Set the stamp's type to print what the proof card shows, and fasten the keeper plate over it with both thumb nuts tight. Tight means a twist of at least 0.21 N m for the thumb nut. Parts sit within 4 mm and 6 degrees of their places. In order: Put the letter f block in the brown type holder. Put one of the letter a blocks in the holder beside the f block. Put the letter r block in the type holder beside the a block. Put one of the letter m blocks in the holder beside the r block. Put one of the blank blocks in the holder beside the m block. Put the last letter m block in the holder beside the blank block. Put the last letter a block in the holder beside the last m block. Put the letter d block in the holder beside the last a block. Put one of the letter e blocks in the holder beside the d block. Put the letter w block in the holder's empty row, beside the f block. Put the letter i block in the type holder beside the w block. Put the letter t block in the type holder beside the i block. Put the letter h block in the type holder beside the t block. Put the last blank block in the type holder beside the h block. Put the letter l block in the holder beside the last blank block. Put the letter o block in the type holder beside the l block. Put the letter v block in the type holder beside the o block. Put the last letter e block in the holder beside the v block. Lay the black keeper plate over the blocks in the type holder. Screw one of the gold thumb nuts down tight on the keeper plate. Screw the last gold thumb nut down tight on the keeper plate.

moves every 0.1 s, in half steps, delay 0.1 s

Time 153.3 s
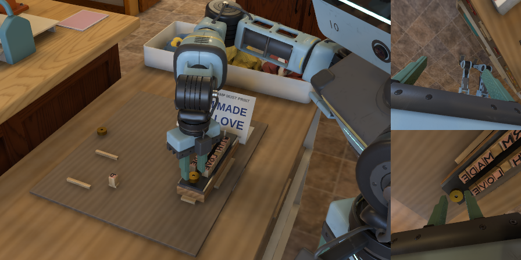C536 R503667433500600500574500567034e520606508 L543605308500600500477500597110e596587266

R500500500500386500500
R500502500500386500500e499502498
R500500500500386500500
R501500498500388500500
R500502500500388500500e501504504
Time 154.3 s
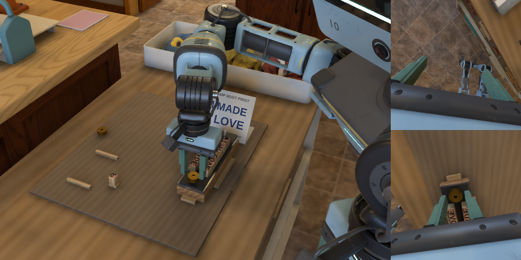C536 R503667432500600500401500517034e520608508 L543605308500600500477500597110e596587266

R500500500500386500500e499502498
R500500500500384500500
R500500500500384500500
R500500500500384500500e500498500
R500500500500386500500
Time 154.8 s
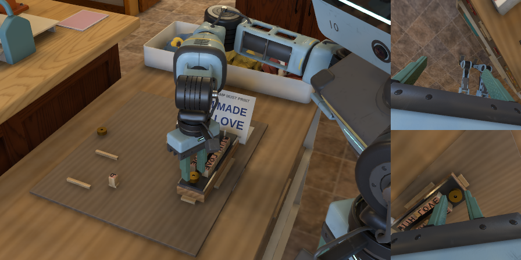C536 R503667433500600500438500421034e520609508 L543605308500600500477500597110e596587266

R500502500500386500500
R500508500500386500500
R500514500500386500500e499504498
R502516501500392500500
R500510500500420500500
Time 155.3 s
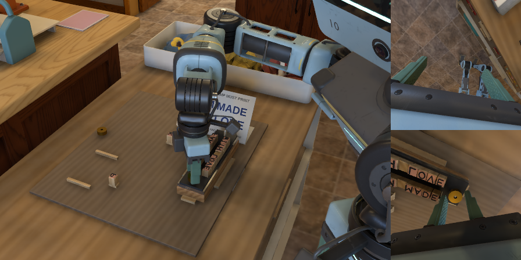C536 R503669433500600500530500405034e520610508 L543605308500600500477500597110e596587266

R500506500500452500481
R498502499500478500500
hold
hold
hold
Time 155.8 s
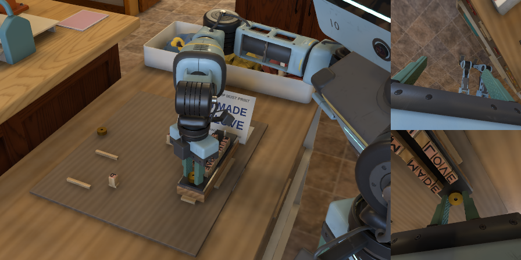C536 R503670433500600500567500426027e520611508 L543605308500600500477500597110e596587266

hold
R500500500500538500500
R499500502500578500500e501496502
R499500502500600500500
R499502502500608500500
R499502502500612500500e501494498
